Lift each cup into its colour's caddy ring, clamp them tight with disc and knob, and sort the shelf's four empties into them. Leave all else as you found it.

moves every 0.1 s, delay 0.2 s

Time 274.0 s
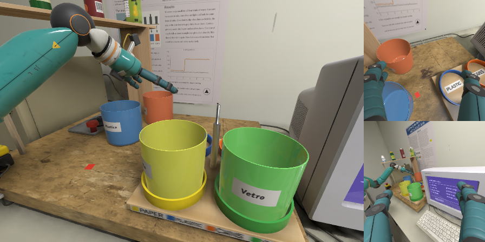C523 R604494232455507589589514544126t500425646i512574647m488574647e582539152 L477521376548561563580500440126t500583641i512418642m488418642e412525290 E530523

L490505544499484501500
L494512537498485502500
L499514524498489501500e513492511
L502512513500493500500e503493506
L501507506e497494503
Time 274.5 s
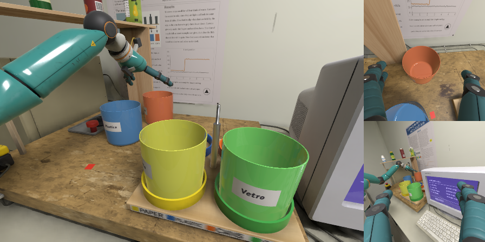C523 R604494232455507589589514544126t500425646i512574647m488574647e582539152 L471524399528565571593500464126t500583641i512418642m488418642e422518299 E530523

L500501502500499500500e495495502
Le494496502
hold
hold
hold
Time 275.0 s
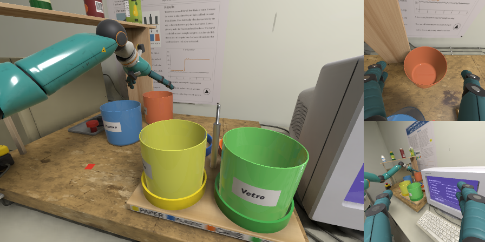C523 R604493232455507589589514544126t500425646i512574647m488574647e582539153 L471527401524565572595500468126t500583641i512418642m488418642e420516301 E530523

hold
L502506503t500498501i500501501m500501501
L504511506
L505516510
L506518513i500501500
L506520513m500501500
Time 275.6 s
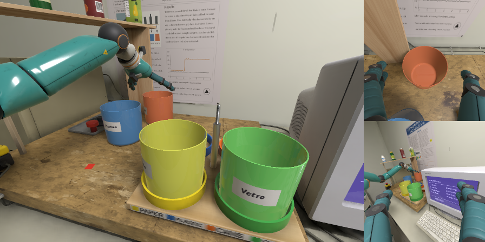C523 R604493232455507589589514544126t500425646i512574647m488574647e582539153 L473530403524565572595500468126t500582642i512419643m488419643e422516301 E530523

L505520512t500496502i500507503m500506503
L504517510t500495503i500505503
L503513508
L501507504t500497502i500504502m500504502
Lt500497501i500505501m500504501
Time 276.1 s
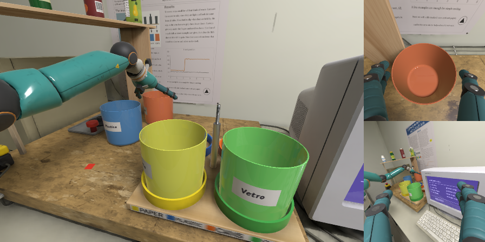C523 R604493232455507589589514544126t500425646i512574647m488574647e582539152 L475540410524565572595500468126t500578644i512424645m488424645e427516303 E530523

L500500500t500496501i500505501m500504501
Lt500496500i500505500m500506500
Lt500501500i500499500m500505500
Lm500505500
Lt500499500i500501500m500500501
Lt500490503i500507502m500504502
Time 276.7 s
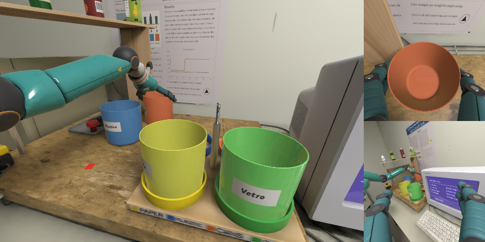C523 R604493232455507589589514544126t500425646i512574647m488574647e582539152 L476541410524565572595500468126t500575645i512428646m488432647e428516303 E530523

Lt500483505i500512503m500509503
Lt500482505i500515504m500514503
L500499500m500515503
L500493500t500487503i500515504
L500486500
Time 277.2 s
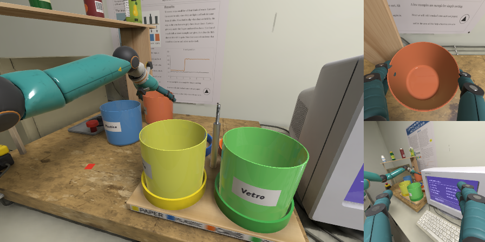C523 R604493232455507589589514544126t500425646i512574647m488574647e582539153 L476541410524565572595500468121t500569647i512430647m488432647e428516303 E530523

L502483498
L505484495e495494503
L514485488e494495502
L523484480
L530483473e500499500
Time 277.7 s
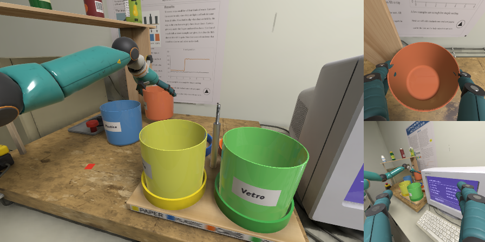C523 R604493232455507589589514544126t500425646i512574647m488574647e582539152 L477534409524565572595500468120t500569647i512431647m488433647e426513304 E530523

L534484468e500496502
L535486466500501500500e499493504
L536489465e503495504
L535492464500502500500e504494505
L534495463e507496504
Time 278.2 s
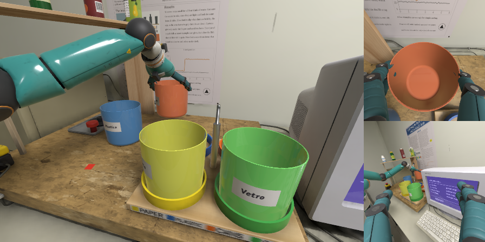C523 R604493232455507589589514544126t500425646i512574647m488574647e582539153 L495526392525565572595500468120t500569647i512431647m488433647e426511305 E530523

L533498462500502500500e507494504
L534500460499503500500e510496503
L532500461499503500500e511494505
L533501461499504500500e515495505
L533498462500504500500e517492506
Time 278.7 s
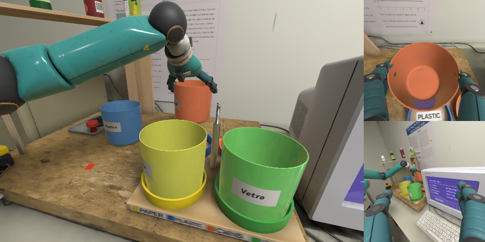C523 R604493232455507589589514544126t500425646i512574647m488574647e582539153 L514524371527565571593500464120t500569647i512431647m488433647e431509307 E530523

L534496462500504500500e520487508
L535496462500504500500e524485508
L534497463499504500500e526484507
L531501467499503500500e524487505
L526506473500503500500e520489503
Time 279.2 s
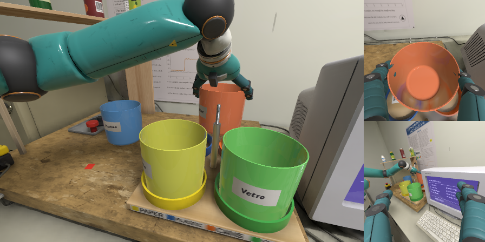C523 R604493232455507589589514544126t500425646i512574647m488574647e582539153 L532523350532565569591500458120t500569647i512431647m488433647e442502311 E530523

L516510483500503500500e511495501
L508510492
L502509497499501500500
hold
L500500500500501500500
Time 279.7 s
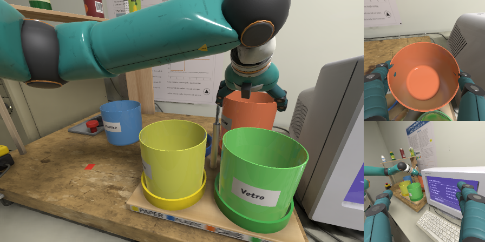C523 R604494232455507589589514544126t500425646i512574647m488574647e582539152 L542527340535565567589500454120t500569647i512431647m488433647e448501311 E530523

hold
hold
hold
L501504499501500500500
L502509497502500500500e502499501
L502513498e501495502
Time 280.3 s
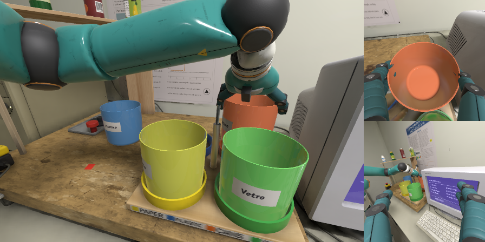C523 R604494232455507589589514544126t500425646i512574647m488574647e582539153 L542527340536565567588500453120t500569647i512431647m488433647e448501311 E530523

L501513500e500498501
L500512500
L500513499t500491503i500512503m500511503
L500507500t500497501i500504501m500504501
L500504500t500501500i500499500m500499500
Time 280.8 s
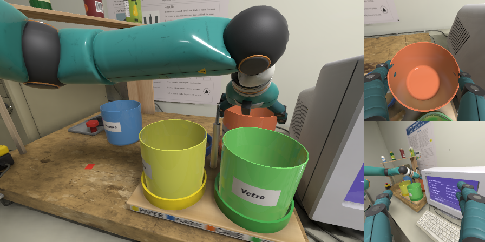C523 R604493232455507589589514544126t500425646i512574647m488574647e582539152 L543534339535564568588501453121t500569647i512431647m488433647e448501311 E530523

Lt500502500i500498500m500498500
Lt500502500i500497500m500497500
Lt500503500i500497499m500496500
Lt500506498i500494497m500493498
Lt500507497i500495498
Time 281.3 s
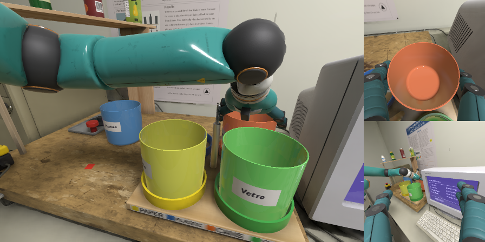C523 R604493232455507589589514544126t500425646i512574647m488574647e582539153 L543536339536564568588501453126t500573646i512427647m488429647e448502311 E530523

Lt500504498i500497499m500496498
L500499500t500501499
L500492500
L500483500
L500472500500499500500
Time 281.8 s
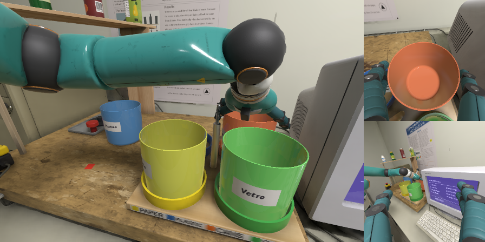C523 R604493232455507589589514544126t500425646i512574647m488574647e582539153 L543535339536564568588501453126t500579643i512422645m488423645e448501311 E530523

L499466501500498500500t500502499i500498499m500497499
L493471502500497500500t500504497i500496497m500496497
L485480503500497500500
L471490507500495500500
L459496510500494500500m500498499
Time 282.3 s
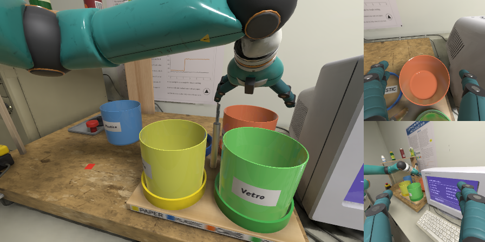C523 R604493232455507589589514544126t500425646i512574647m488574647e582539153 L541521340534564569590501456126t500581642i512420643m488420643e447494314 E530523

L452503511500493500500
L450506512501493500500
L450507512501492500500
L450505512500491500500
L450503513500490500500
